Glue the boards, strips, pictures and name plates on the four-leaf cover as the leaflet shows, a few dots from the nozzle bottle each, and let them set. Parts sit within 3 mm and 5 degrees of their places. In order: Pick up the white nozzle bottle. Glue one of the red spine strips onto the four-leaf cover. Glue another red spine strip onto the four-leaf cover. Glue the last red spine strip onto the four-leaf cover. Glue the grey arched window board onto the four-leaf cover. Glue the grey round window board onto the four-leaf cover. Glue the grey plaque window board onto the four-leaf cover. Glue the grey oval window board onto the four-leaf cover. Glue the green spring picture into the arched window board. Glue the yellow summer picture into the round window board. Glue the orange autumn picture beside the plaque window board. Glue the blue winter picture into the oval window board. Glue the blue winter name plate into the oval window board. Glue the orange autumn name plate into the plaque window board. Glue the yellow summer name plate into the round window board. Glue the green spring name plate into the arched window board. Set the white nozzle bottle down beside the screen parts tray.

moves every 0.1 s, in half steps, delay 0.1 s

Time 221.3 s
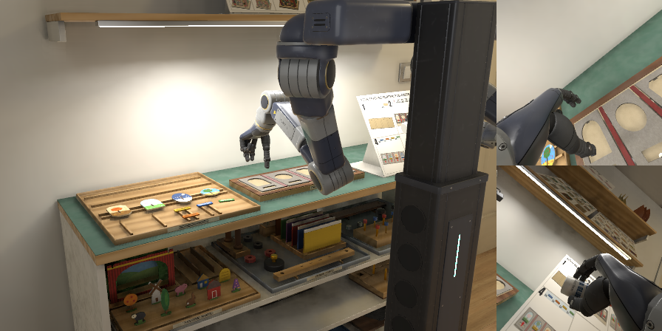C516 R638576636447547571460413528031t516521624i524567625m507567625r490542558l479541553e671562520 L507600617500600500552500415086t515504624i524403626m507403625r490460566l479461559e552585535

R479506488517486482500 L457500472
R479506488519486481500 L460500473
R478504487519486481500 L460502473
R478504487519486481500 L459502471
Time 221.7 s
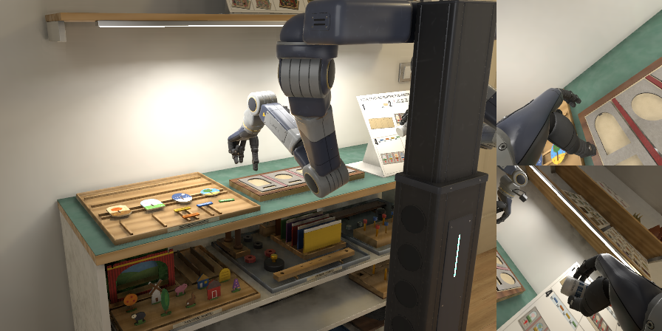C516 R633577634446545571446417511031t516521624i524567625m507567625r490542558l479541553e671563522 L498600612500600500552500415086t515504624i524403626m507403625r490460566l479461559e549587534

R478504487519486481500 L457500472
R479504488516486481500 L457500472
R479504488516486481500 L459502471
R478506487519486481500 L459502471e492502503
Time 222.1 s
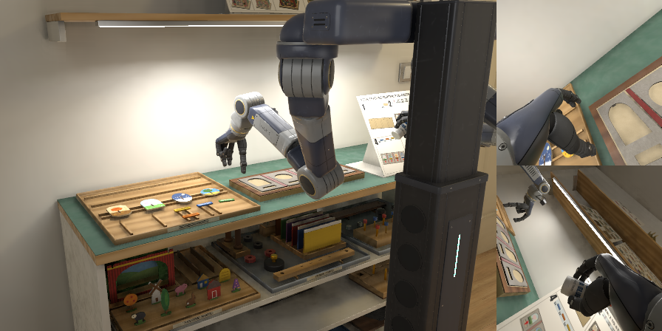C516 R628578631445543571434425494031t516521624i524567625m507567625r490542558l479541553e673563524 L489601606500600500552500415086t515504624i524403626m507403625r490460566l479461559e546588534

R479504488519486481500 L459502471
R479504488519486481500 L460500473
R479504485519486481500 L459500471
R479504485517486482500 L459500471
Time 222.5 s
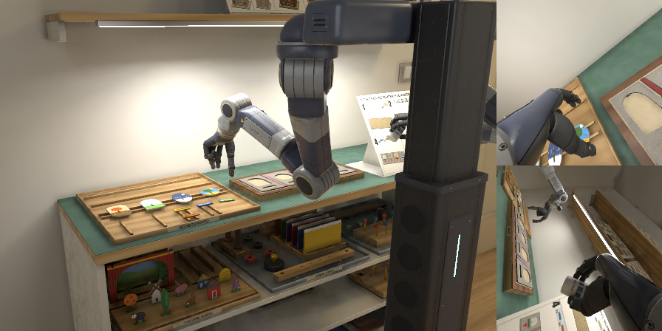C516 R624580629443541571425438477031t516521624i524567625m507567625r490542558l479541553e674564527 L480601600500600500552500415086t515504624i524403626m507403625r490460566l479461559e543588535

R479504488517486482500 L460502473
R479504488519484481500e505502514 L460502473
R479504488519484481500 L460502473
R479504488517486482500 L460500473
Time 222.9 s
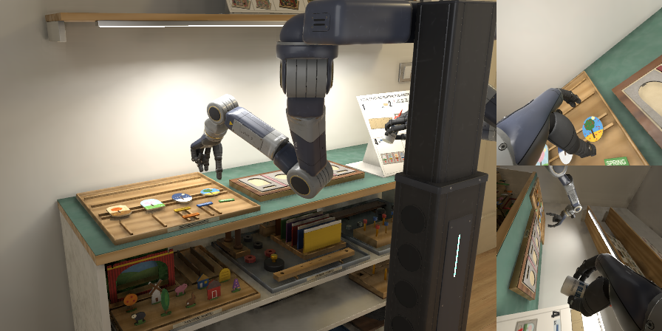C516 R619581627441540570421453460031t516521624i524567625m507567625r490542558l479541553e676564529 L471602595500600500552500415086t515504624i524403626m507403625r490460566l479461559e540587536

R479504488516486481500 L461500471
R479504488517486480500e498508507 L461500471e485494514
R479506488519486481500e486520505 L460500473
R479506488519486481500 L459502471
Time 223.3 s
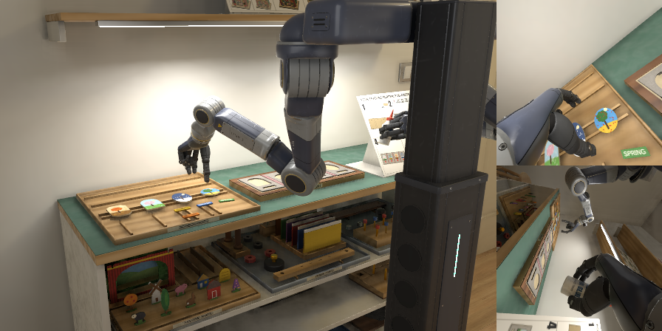C516 R614582625439539569421471447031t516521624i524567625m507567625r490542558l479541553e675565531 L462602589500600500552500415086t515504624i524403626m507403625r490460566l479461559e536586539

R479504488519486481500t499508499i499498500 L459502471
R479504488517486482500 L460502473
R478506487517486482500 L460500473
R471510484517486482500 L459500471
